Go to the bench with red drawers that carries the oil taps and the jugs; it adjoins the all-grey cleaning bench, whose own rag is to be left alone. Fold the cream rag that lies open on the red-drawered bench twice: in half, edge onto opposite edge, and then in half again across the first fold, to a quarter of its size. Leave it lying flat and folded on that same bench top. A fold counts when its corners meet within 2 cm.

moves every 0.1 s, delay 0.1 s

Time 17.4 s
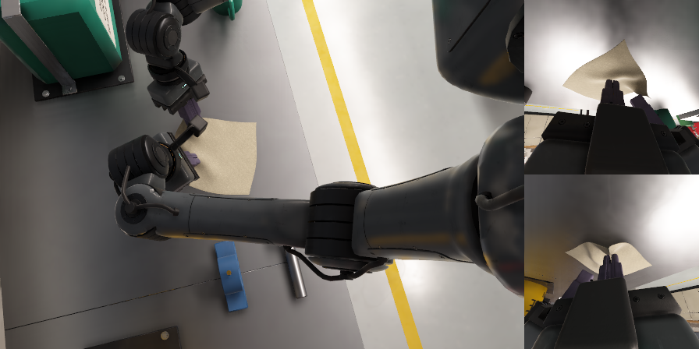C574 R473710337519592466560517579002e535628378 L472710318523593530448485584000e529628272

R501501501498498508500 L496500500499509499500
R500501501497498510500 L495500500498510499526
R501501500496498511500 L495501500498511499500
R501501500496498511500 L494501501498512498520
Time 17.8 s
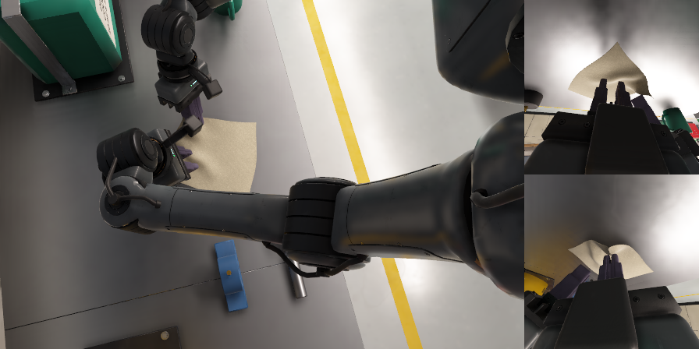C574 R473710337506593463554528579002e543630384 L470710318528593524461488591026e521625273

R500501500496498512500 L493502501497513498500
R500501501496498513500 L493502501497514498513
R501501501496497513500 L494503500498514498500
R501501500496498512500 L493503500498514498500
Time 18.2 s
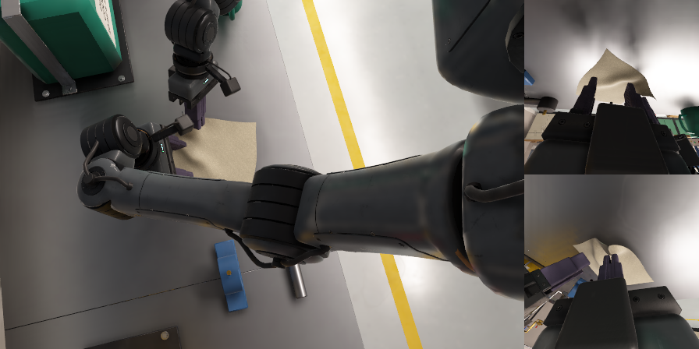C574 R473711337491590457544542579002e553631391 L467711318536592514481493598052e509620275

R500501500497498511500 L493504500497514499500
R500501501497498510500 L494504500497514499500
R500501501497499508500 L496505500498514498500
R500500500498499506500 L496505500498513498500
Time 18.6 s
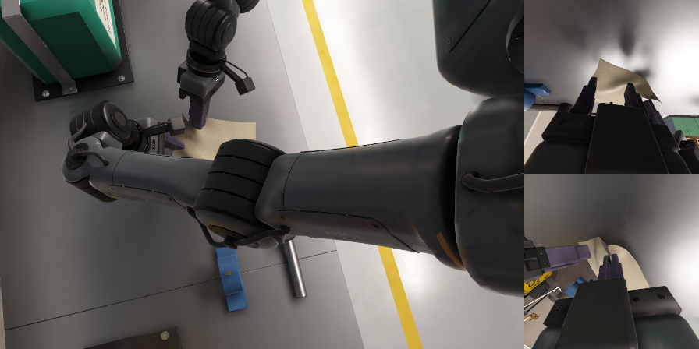C574 R473711338479585453535552578002e559630395 L465713318540592502503497600052e499612280

L496505499498511499500
R500500500500500501500 L498505499498510499500
L499504499498509499500e499495511
L499503500498507500500e502499507
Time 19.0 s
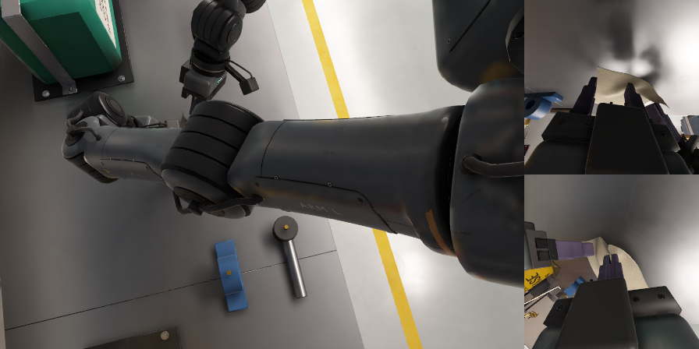C574 R473711338476585452533553578002e560630396 L463715318541591493519499598052e495606286

Le501499504
hold
hold
hold
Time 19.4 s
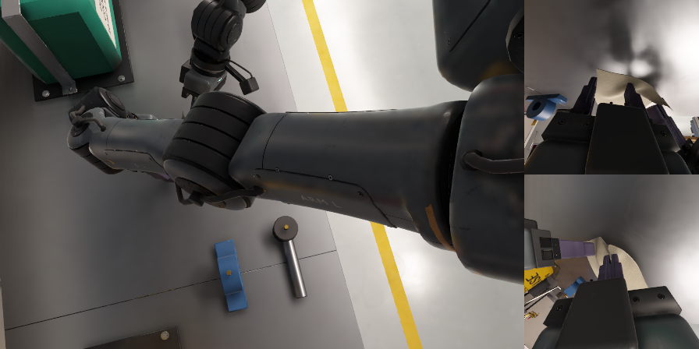C574 R473711338476585452533553578002e560630396 L463716318541591491522500598052e495606287

R500501500500499504500 L501503500501500502500e507508495
R500501499499499508500 L501505500501500505500e513515490
R502501499499499508500 L503506500501500505500e515516490
R501501501500500507500 L502505501501500504500e514514492
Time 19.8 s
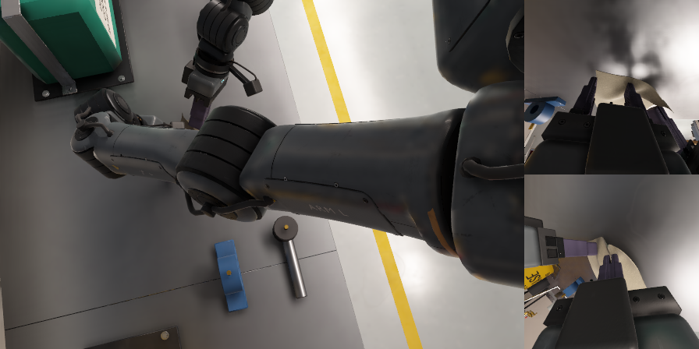C574 R474711337470582451527557578002e563630397 L464718318536593492522500598052e499611284

R499500501500500505500 L501504501501500503500
R500500500500500503500 L501504501
L500503500
hold
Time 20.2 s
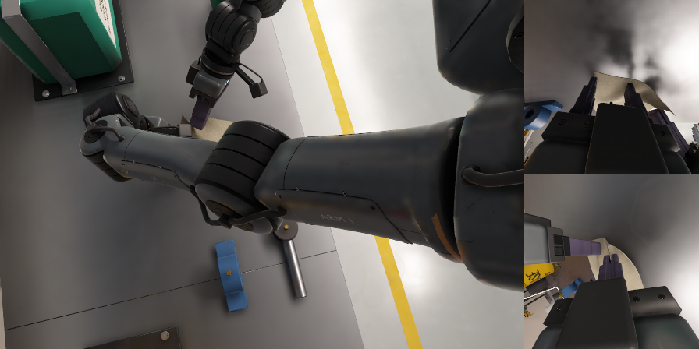C574 R473711338465580451524558578002e565629398 L464719318533594493522500598052e502613283

hold
L502502500500500500493
R500500500 L502502501500500500490
L502502502
L502502503
L502502502500500500490
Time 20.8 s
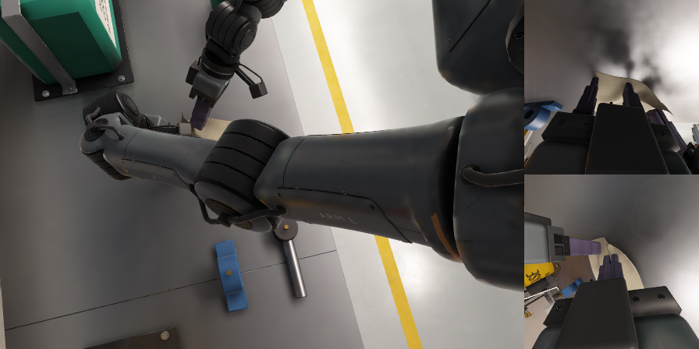C574 R473711338465580451524558578002e565629398 L464719319533594493522500598042e502613283

L503502502500500500490
L503502502
L503502502500500500492
L503502502
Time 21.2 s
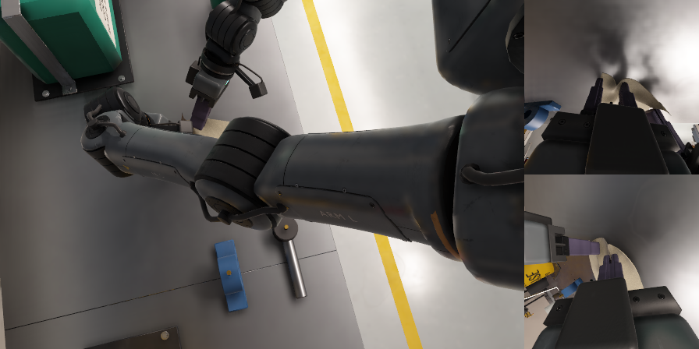C574 R473711338465580451524558578002e565629398 L464719320533594493522500598024e502613283

L502502501499500499496
L502502502
L503502503500500500494
L503502502
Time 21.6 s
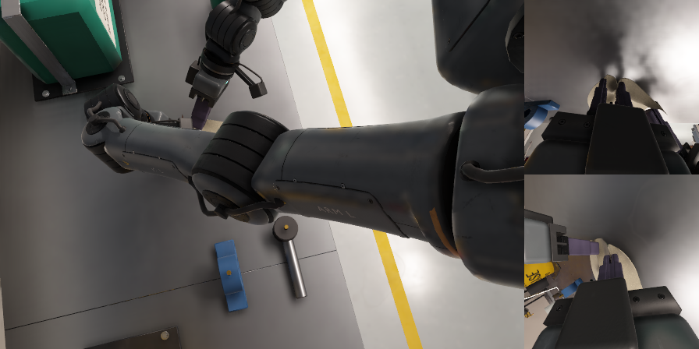C574 R473711338465580451524558578002e565629398 L464719321533594492522500598015e501612285

L502502501500500500496
L502502502
L503502502500500499497
L503502502
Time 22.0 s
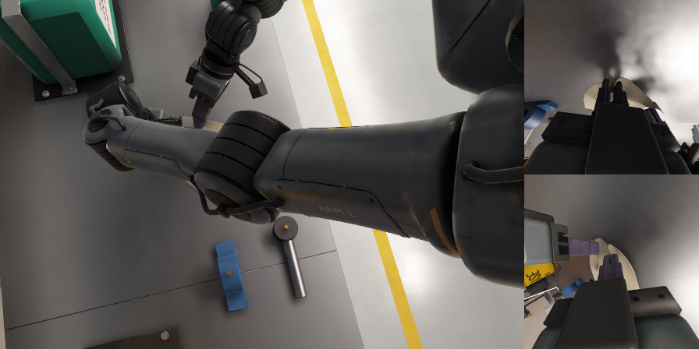C574 R473711337465580451524558578002e565629398 L465719322533594492522500598006e501612285

L502502502
L502502502
L502502503
hold
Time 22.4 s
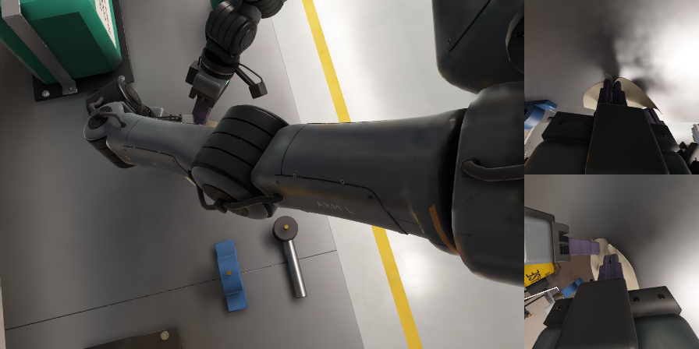C574 R473711337465580451524558578002e565629398 L465719323533594492522500598006e501612286

hold
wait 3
R501500500501500501500 L502500500503500501500
R501499500502501501500 L501497500505500503500
R502499499503502501500 L501495498506500504495
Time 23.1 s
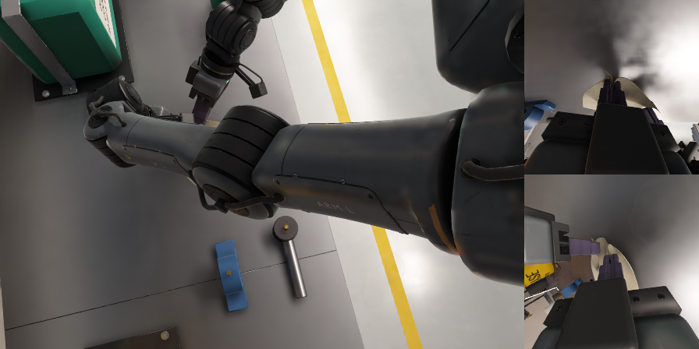C574 R473711338465580452524557579002e566629398 L465718323532595495522498598005e504615283

R501499499503502502500 L500493499507501505500
R502499500502502502500 L501492498508501506500
R502499501501501502500 L503491497509501508500
R502499500501501502500 L504491497509501510500
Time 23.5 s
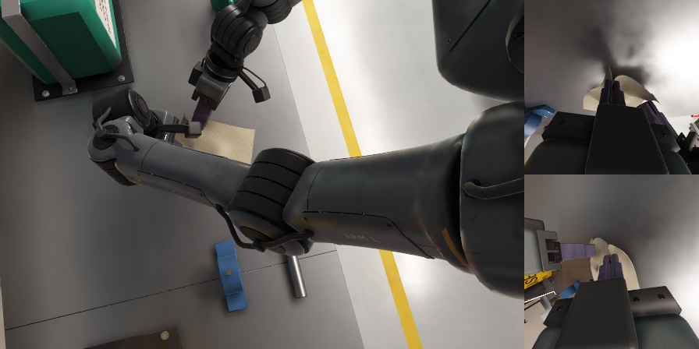C574 R474711337461581456525555580002e569629398 L465715323523597506523489597002e515623273

R502498500501502502500 L505491497510501511500
R502498499 L505491497510501512500
R502498500500501501500e503499504 L506492497508502512500
R502498500500501502500 L505493497507502511500
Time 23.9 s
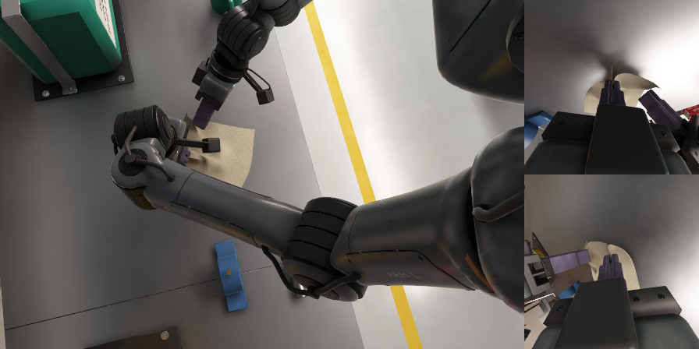C574 R475710337459581458525555580002e571629398 L468711321506598519528480594002e529628261

R504498500500500502500 L505494498507501510500
R505497499499500502500 L506494497507501511500
R505497499499501502500 L507494498506501511500e518498468
R505497498499501502500 L508495498505501511500
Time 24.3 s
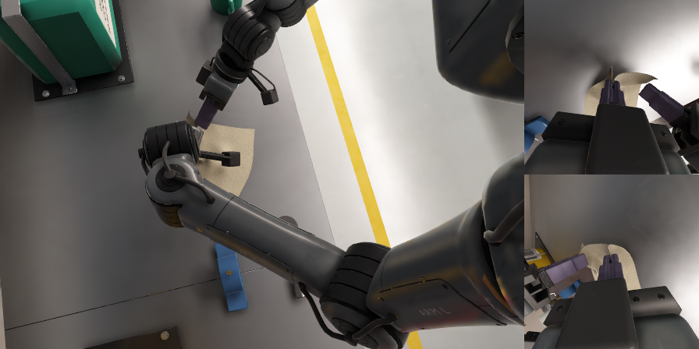C574 R477709337456579457524556579002e574628399 L470708320490595529534476591002e538629248

R505497498498500502500 L507495498505501511500
R506497499498500502500 L508496498504501511500
R506496498498501502500 L509496498504501511500
R507495497497500502500 L510496497503501512500
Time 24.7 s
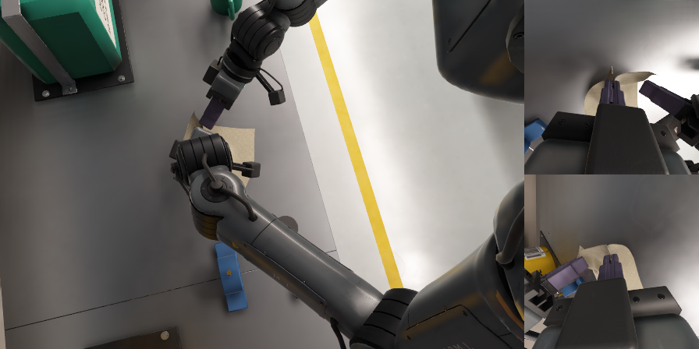C574 R479707336453577456523559578002e577627400 L474705319475590535539476589002e545627236

R507496497497500502500 L509497497502501511500
R504498500 L505498499502500507500
R500499500499500501500 L501499499
hold
